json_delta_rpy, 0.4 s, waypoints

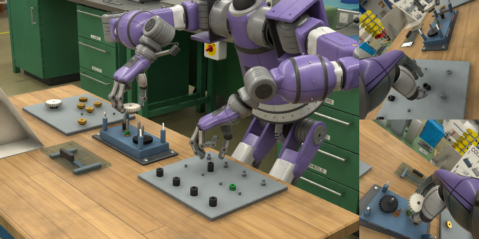R 521 1 124, 0 -1 -100, 100 -6 0, 49, tips 14 13 125, 24 77 126, 6 77 125, -10 42 56. L 467 281 62, 2 -3 -100, -71 71 -3, 32, tips 15 -23 125, 23 -69 125, 6 -71 125, -10 -40 66. Base. Camera 1408 1310 662, -59 -73 -34, -78 63 1

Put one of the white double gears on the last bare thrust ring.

{"right": {"position": {"x": 0.9, "y": 7.1, "z": -7.4}, "rotation": {"roll": -0.1, "pitch": -0.7, "yaw": -0.8}, "grip": 0.35, "thumb": {"thumb_x": 1.5, "thumb_y": 15.1, "thumb_z": -1.8}, "index": {"index_x": -1.1, "index_y": -7.6, "index_z": -0.9}, "middle": {"middle_x": 0.2, "middle_y": -8.4, "middle_z": -2.0}, "ring": {"ring_x": 0.0, "ring_y": 0.0, "ring_z": -0.1}}, "left": {"position": {"x": 0.0, "y": -0.3, "z": 0.2}, "rotation": {"roll": -0.1, "pitch": 0.0, "yaw": 0.0}, "thumb": {"thumb_x": 0.1, "thumb_y": -0.1, "thumb_z": 0.0}, "middle": {"middle_x": 0.0, "middle_y": -0.3, "middle_z": 0.2}, "ring": {"ring_x": 0.0, "ring_y": -0.6, "ring_z": 0.0}}}
